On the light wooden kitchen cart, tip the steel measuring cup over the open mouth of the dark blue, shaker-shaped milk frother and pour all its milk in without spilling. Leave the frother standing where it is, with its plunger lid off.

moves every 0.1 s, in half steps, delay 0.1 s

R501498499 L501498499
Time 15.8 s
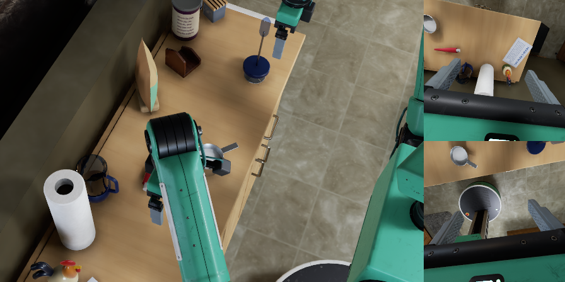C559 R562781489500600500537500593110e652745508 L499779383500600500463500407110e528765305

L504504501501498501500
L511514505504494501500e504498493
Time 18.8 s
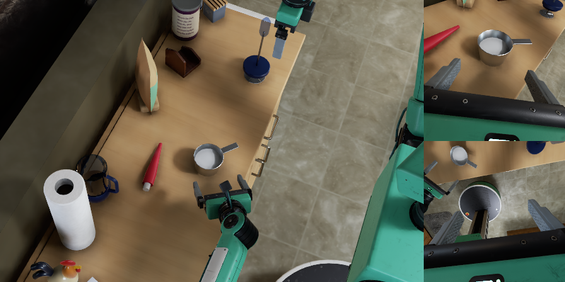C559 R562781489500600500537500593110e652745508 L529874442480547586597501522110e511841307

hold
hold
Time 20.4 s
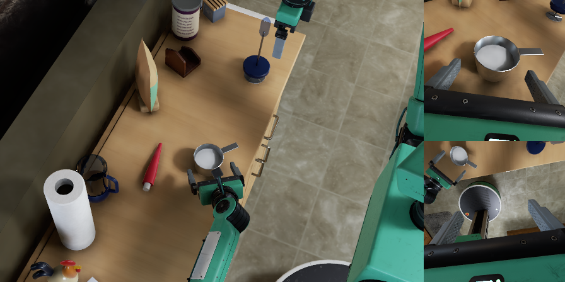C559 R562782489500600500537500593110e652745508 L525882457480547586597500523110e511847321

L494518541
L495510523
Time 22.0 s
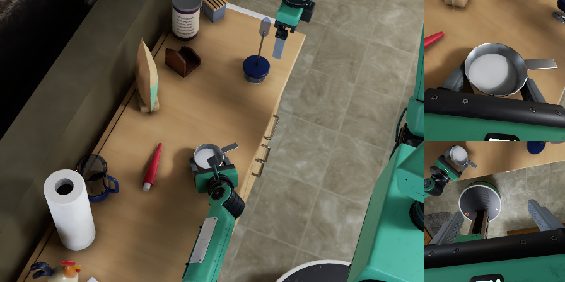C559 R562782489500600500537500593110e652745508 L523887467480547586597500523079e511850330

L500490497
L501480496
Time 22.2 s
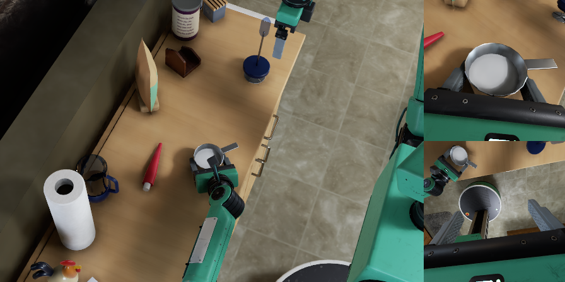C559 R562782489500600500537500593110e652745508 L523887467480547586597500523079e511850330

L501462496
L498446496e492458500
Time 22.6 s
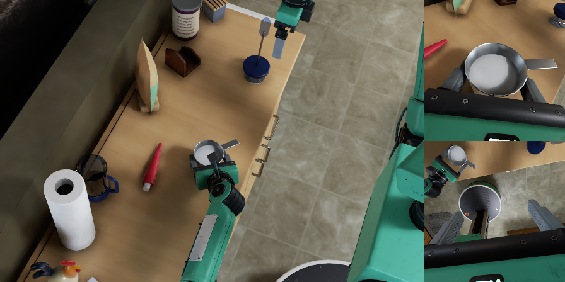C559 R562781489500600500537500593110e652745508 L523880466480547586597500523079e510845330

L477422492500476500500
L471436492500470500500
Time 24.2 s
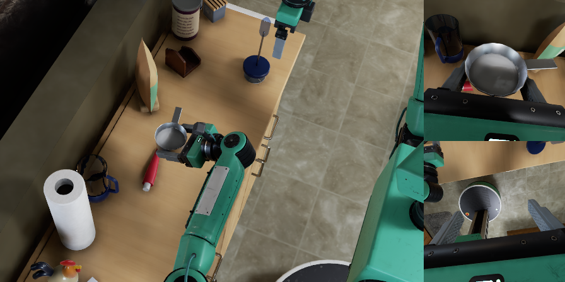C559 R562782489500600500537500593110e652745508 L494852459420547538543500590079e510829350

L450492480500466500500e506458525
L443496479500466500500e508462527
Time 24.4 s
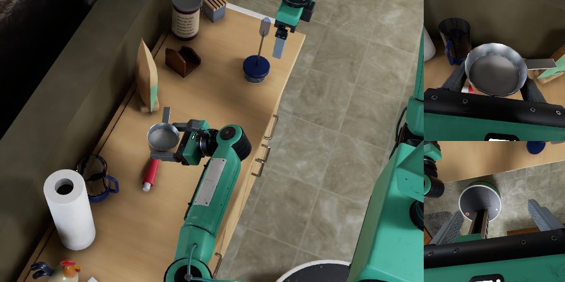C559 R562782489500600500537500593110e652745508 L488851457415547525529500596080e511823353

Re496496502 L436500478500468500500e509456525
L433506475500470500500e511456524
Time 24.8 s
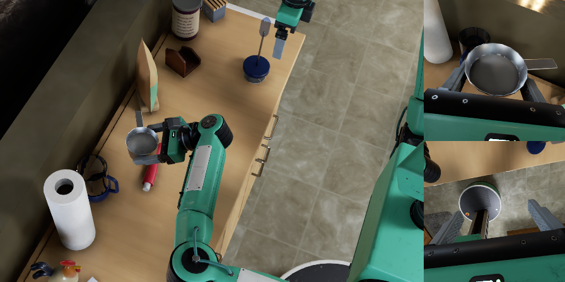C559 R562782489500600500537500593110e652745508 L474852452412547504504501600080e512814358

L464498483
L480502489500498500500
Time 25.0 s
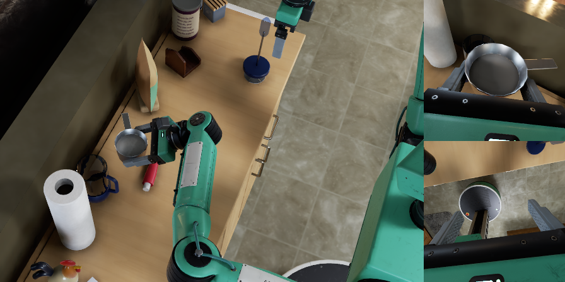C559 R562781489500600500537500593110e652744508 L468851451412547499499500600080e513811359

L491498495
hold
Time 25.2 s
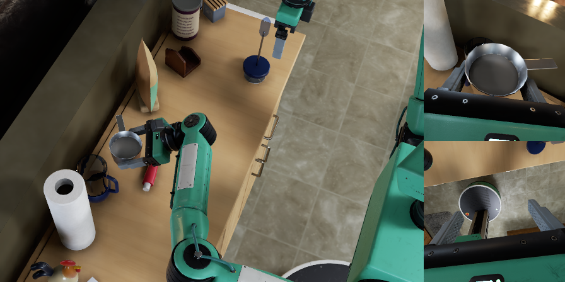C559 R562782489500600500537500593110e652744508 L466852450412547498498500600080e512812358

hold
hold
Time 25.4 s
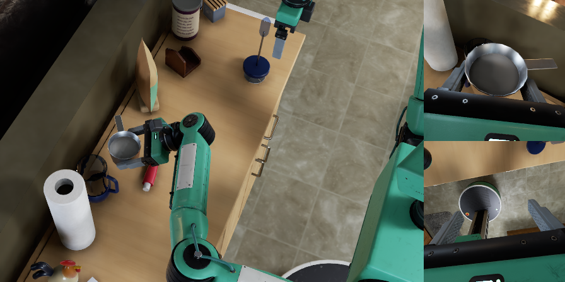C559 R562782489500600500537500593110e652744508 L465852449412547498498500600080e512812358

hold
hold
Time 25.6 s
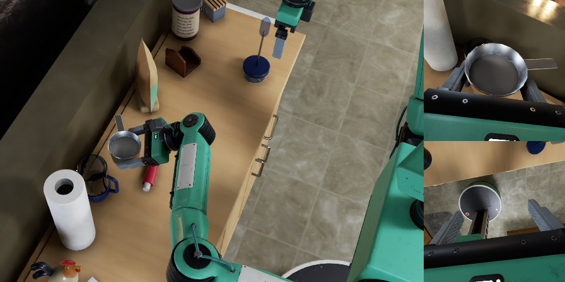C559 R562782489500600500537500593110e652744508 L465852450412547498498500600080e512812358

hold
L500496497
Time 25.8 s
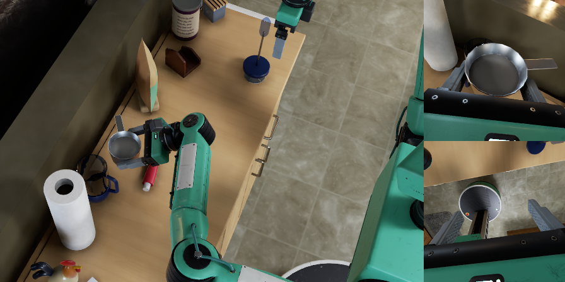C559 R562782489500600500537500593110e652744508 L465852449412547498498500600080e512812358

hold
L501496496
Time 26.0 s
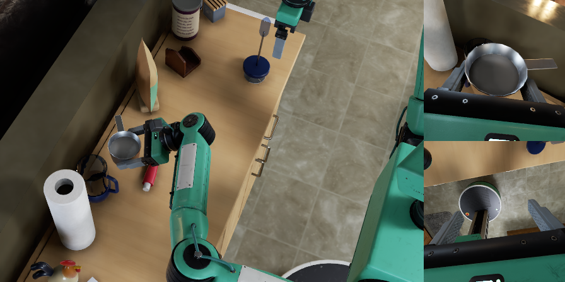C559 R562782489500600500537500593110e652744508 L465852450412547498498500600080e512812358

hold
hold
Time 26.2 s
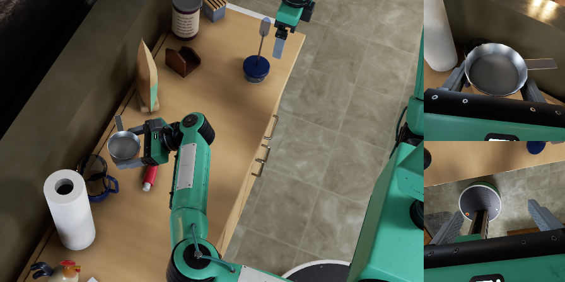C559 R562782489500600500537500593110e652744508 L465852449412547498498500600080e512812358

L496496499
L490496499
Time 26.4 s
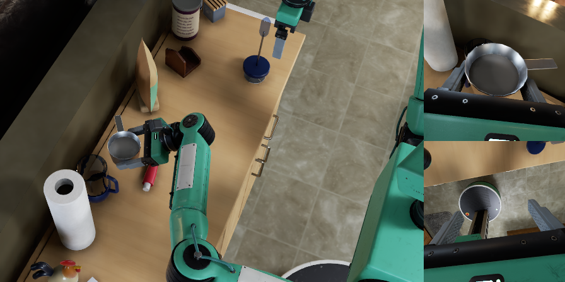C559 R562782489500600500537500593110e652744508 L465852449412547498498500600080e512812358

L480498498
L473498496
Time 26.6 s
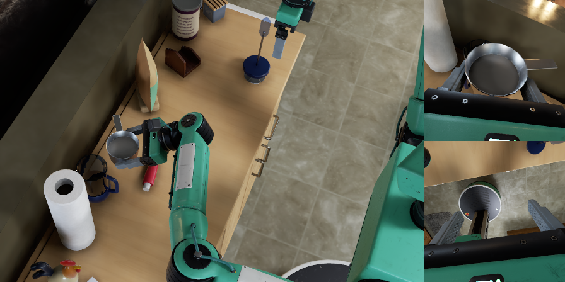C559 R562782489500600500537500593110e652744508 L464852449412547498498500600080e512812358

L466496495504500498500
L465496497506500497500
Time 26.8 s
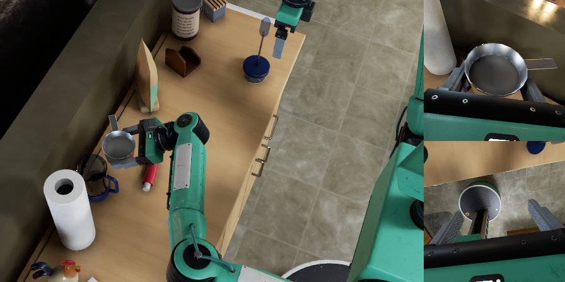C559 R562782489500600500537500593110e652744508 L462852450412547498498500600080e512813358

L465498497510500495500
L466500498513500493500e498506496
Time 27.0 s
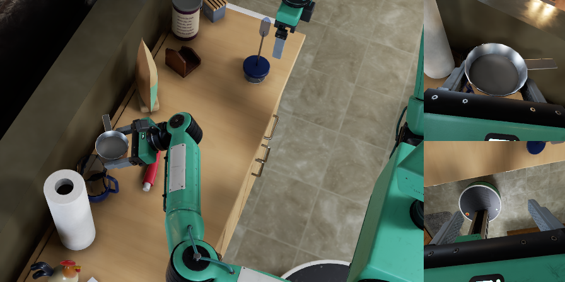C559 R562782489500600500537500593110e652744508 L456852449412548499498498600080e512813358

L470498497518498490500
L477496498522496485500
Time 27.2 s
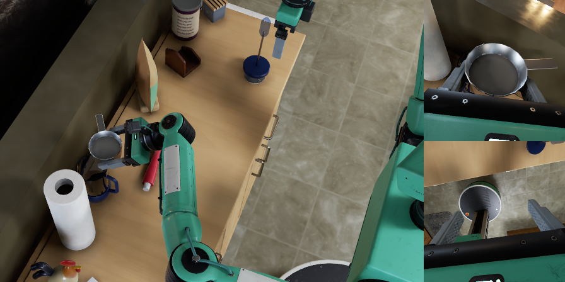C559 R562782489500600500537500593110e652745508 L453852449414551501497494600080e512814357

L486496500526494484500
L492496500529492484500
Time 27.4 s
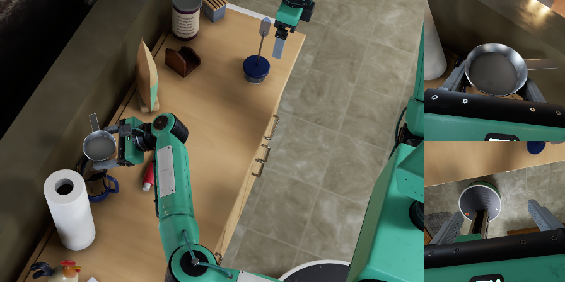C559 R562782489500600500537500593110e652745508 L450852450417555504495486599080e512815355

L499496501531492482500
L500494503531490485500
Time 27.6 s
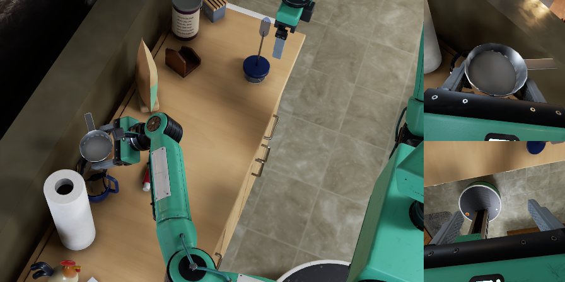C559 R562782489500600500537500593110e652745508 L449852450420559507491476597080e511816354

L500492503531488485500
L500492503531488485500
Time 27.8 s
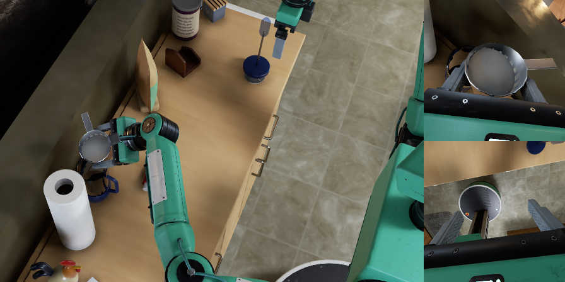C559 R562782489500600500537500593110e652745508 L449852450423563511488468594080e511818353

L500492503529488486500
L499490504528488488500
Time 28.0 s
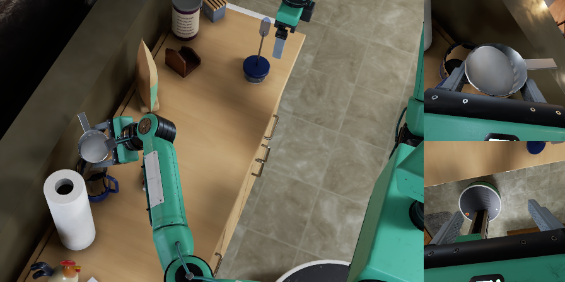C559 R562782489500600500537500593110e652745508 L448851451426566516480456588080e510819352

L499490504527488489500
L502492504525488491500
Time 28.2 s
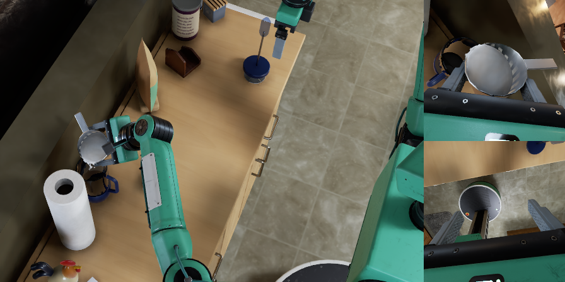C559 R562782489500600500537500593110e652745508 L448851452429567519473449582080e510821351

L500494503525488491500
L499494501528488491500
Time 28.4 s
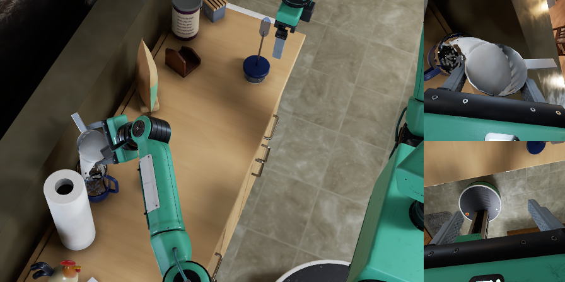C559 R562782489500600500537500593110e652745508 L448850453430568522468442575079e510822350

L497494500528488491500
L499492499527488492500e498510490
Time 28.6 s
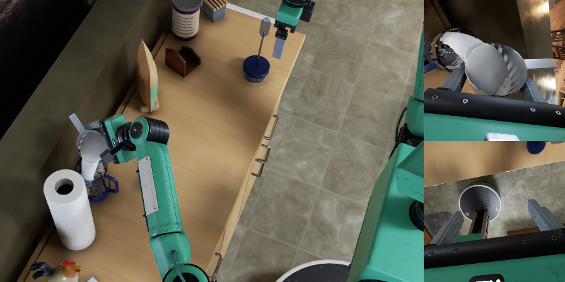C559 R562782489500600500537500593110e652745508 L448850453432568526462436567079e510824349

L499490499525488494500
L499492499527488495500
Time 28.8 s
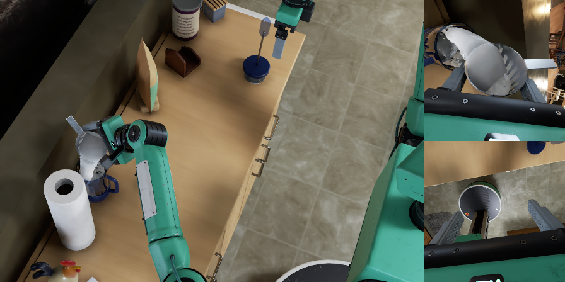C559 R562781489500600500537500593110e652745508 L447849453432567530457431559079e509825348

L497496497528488494500
L496494496531488494500
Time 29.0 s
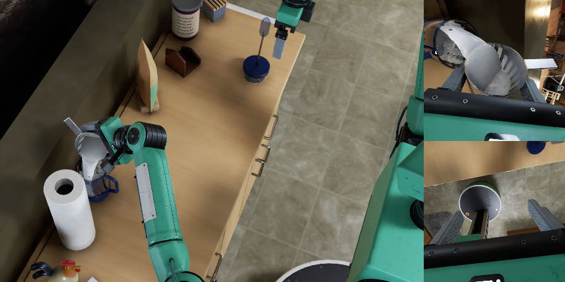C559 R562782489500600500537500593110e652744508 L447849453432566533453427550079e509826346

L496494493532488495500
L496494493537488496500
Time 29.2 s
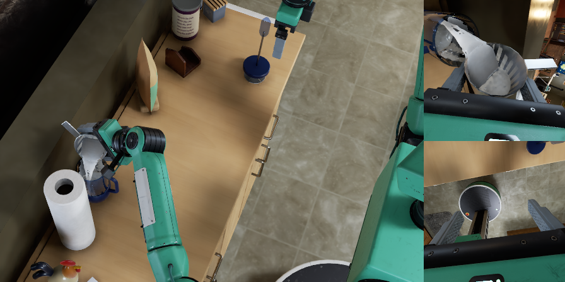C559 R562782489500600500537500593110e652744508 L446848453432563537449423539079e509829344

L495492490538490498500
L497494489537490496500
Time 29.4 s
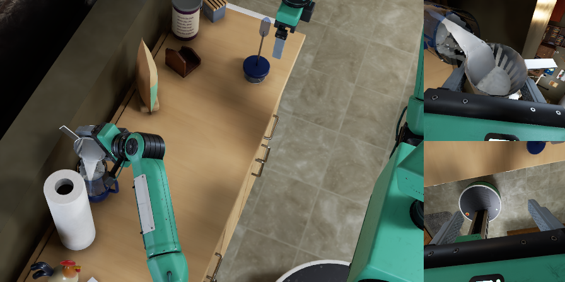C559 R562782489500600500537500593110e652744508 L445848453431559542447419526079e509833341

L497496486537492496500
L500494489535494498500e503536470
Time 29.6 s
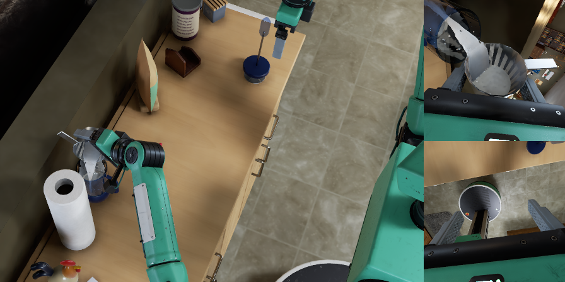C559 R562782489500600500537500593110e652744508 L445848452431555547446418516079e509837338

L500494489531496499500
L500494492523498499500
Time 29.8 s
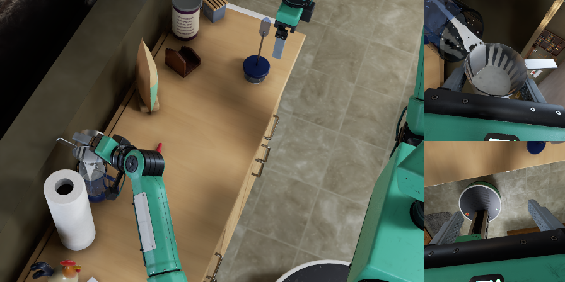C559 R562782489500600500537500593110e652744508 L445847451430549552444417503079e510841334

hold
hold
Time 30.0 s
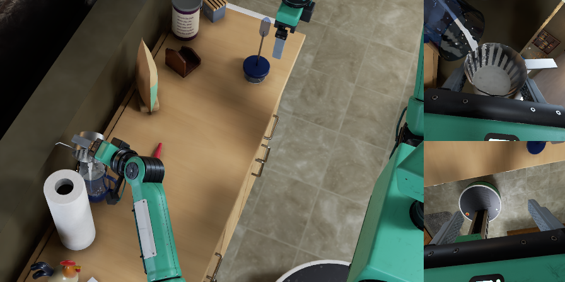C559 R562781489500600500537500593110e652744508 L445847450429543556444418492079e510844332

hold
hold
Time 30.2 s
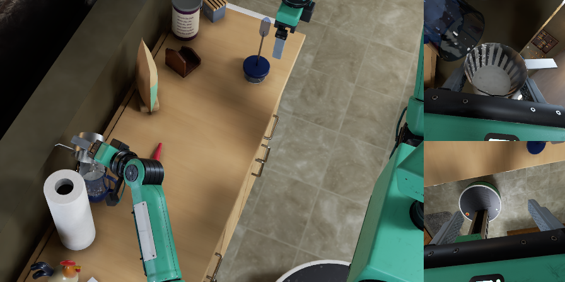C559 R562781489500600500537500593110e652744508 L444847450429542557444418491079e510844332

L503498497
hold
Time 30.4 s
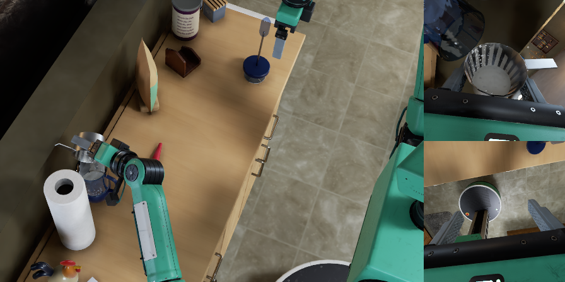C559 R562782489500600500537500593110e652744508 L444847450429543557444418492079e510844332

hold
hold
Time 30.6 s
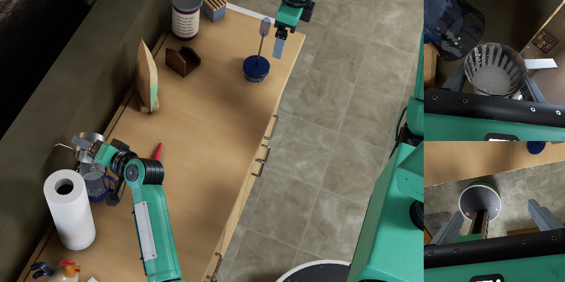C559 R562782489500600500537500593110e652744508 L444847450429543557444418492079e510844332

hold
hold
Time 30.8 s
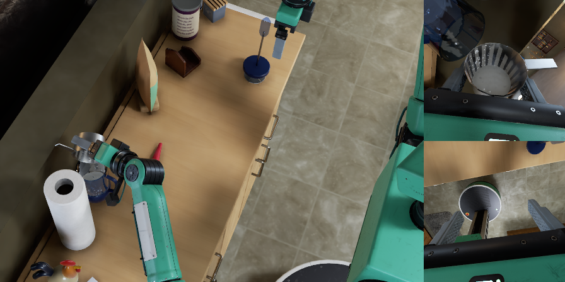C559 R562782489500600500537500593110e652744508 L445847450429543557444418492079e510844332

hold
hold
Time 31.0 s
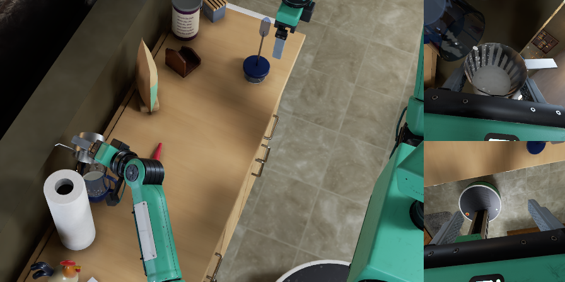C559 R562782489500600500537500593110e652744508 L444847450429543557444418492079e510844332

hold
hold
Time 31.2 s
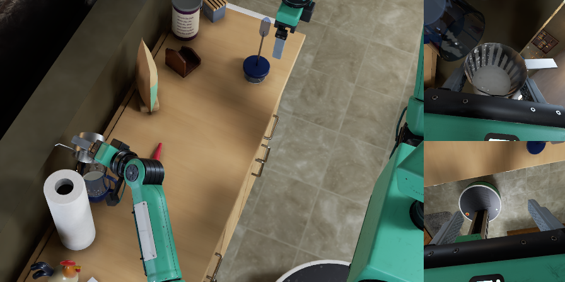C559 R562782489500600500537500593110e652744508 L444847450429543557444418492079e510844332

hold
hold
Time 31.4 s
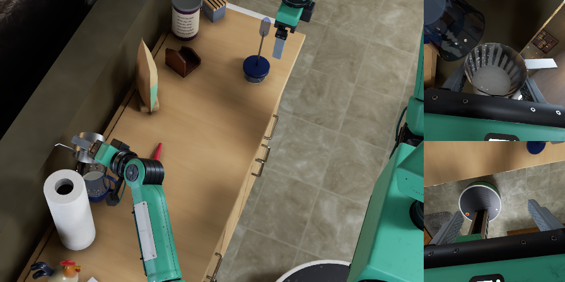C559 R562782489500600500537500593110e652744508 L445847450429543557444418492079e510844332

hold
hold
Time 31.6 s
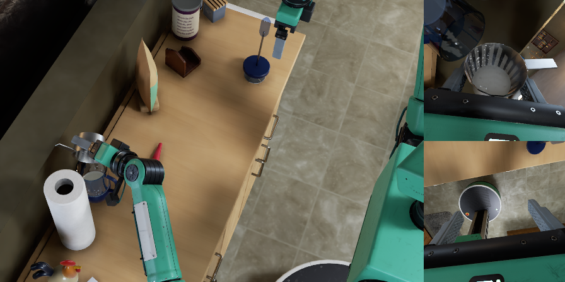C559 R562782489500600500537500593110e652744508 L445847450429543557444418492079e510844332

hold
hold
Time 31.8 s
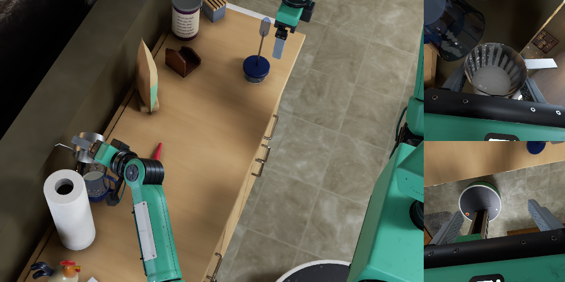C559 R562782489500600500537500593110e652744508 L445847450429543557444418492079e510844332

L501498499497500500500
L501498501489500500500
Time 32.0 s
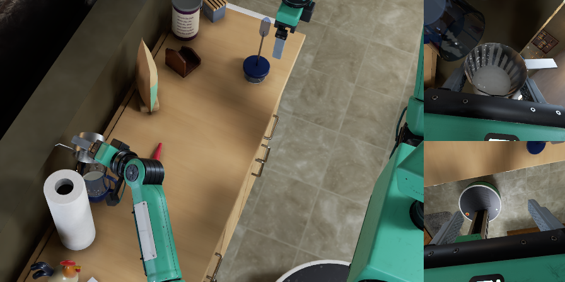C559 R562782489500600500537500593110e652744508 L445847450429543557444418492079e510844332

L503498506477502501500
L505498510468506502500
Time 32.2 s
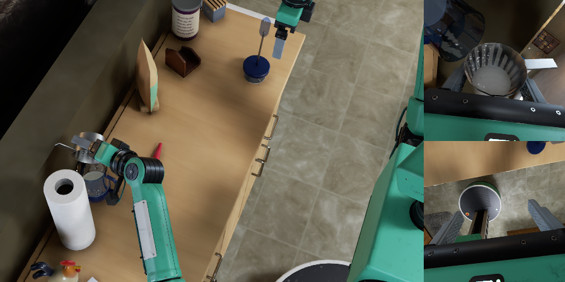C559 R562782489500600500537500593110e652744508 L444847450429544556444418493079e510843333

L507500510460508504500
L509498508456510505500e497448541
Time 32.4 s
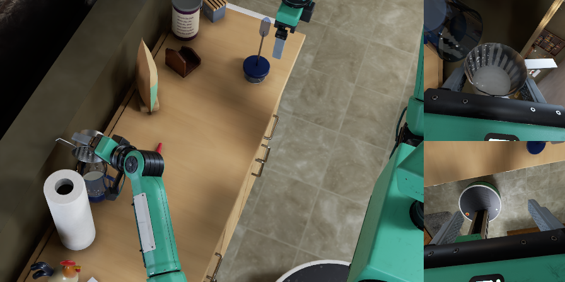C559 R562782489500600500537500593110e652744508 L445847451430550551444417505079e509839336

L509498505455514507500
L510496504455516507500
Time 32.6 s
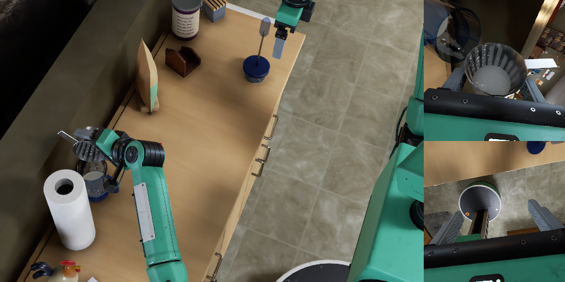C559 R562782489500600500537500593110e652744508 L445847452431555546446418517079e509834340

L514496502455516507500
L518494501456516508500
